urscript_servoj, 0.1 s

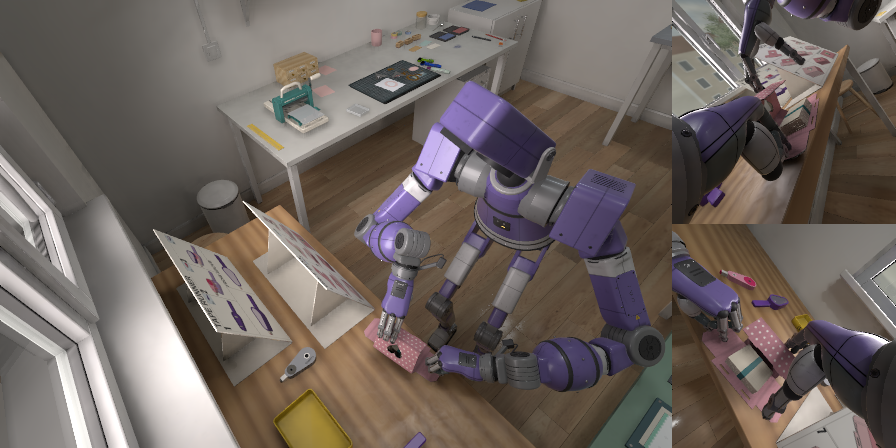R joints 69 25 -37 131 26 -105 32, 478 -71 103, 7 -7 -100, 94 35 5, 96, tips 15 -9 124, 21 103 125, 4 103 125, -13 103 121. L joints 50 43 -35 111 84 -38 -47, 486 54 12, 28 -43 -86, -31 80 -51, 0, tips 21 -44 80, 17 -48 124, 6 -44 74, -10 -40 66. Torso joints 344. Base. Camera 896 188 1001, -47 -50 -73, -66 74 -9
servoj([1.2035, 0.4395, -0.6520, 2.2800, 0.4501, -1.8296, 0.5508]) # right
rq_move(0) # right
set_thumb([0.015, -0.009, 0.124]) # right
set_index([0.021, 0.103, 0.125]) # right
set_middle([0.004, 0.103, 0.125]) # right
set_ring([-0.013, 0.103, 0.121]) # right
servoj([0.8783, 0.7585, -0.6090, 1.9296, 1.4642, -0.6620, -0.8137]) # left
rq_move(255) # left
set_thumb([0.021, -0.044, 0.080]) # left
set_index([0.017, -0.048, 0.124]) # left
set_middle([0.006, -0.044, 0.074]) # left
set_ring([-0.010, -0.040, 0.066]) # left
set_torso([0.344])
set_base([0.000, 0.000, 0.0000])

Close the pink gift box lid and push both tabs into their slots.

servoj([1.1739, 0.4530, -0.6578, 2.3224, 0.4356, -1.8362, 0.5646]) # right
rq_move(1) # right
set_thumb([0.015, -0.008, 0.124]) # right
servoj([0.8786, 0.7527, -0.6177, 1.9140, 1.4595, -0.6674, -0.8218]) # left
set_thumb([0.021, -0.044, 0.081]) # left
set_index([0.018, -0.039, 0.122]) # left
set_ring([-0.010, -0.040, 0.067]) # left
set_base([0.000, 0.000, 0.0002])
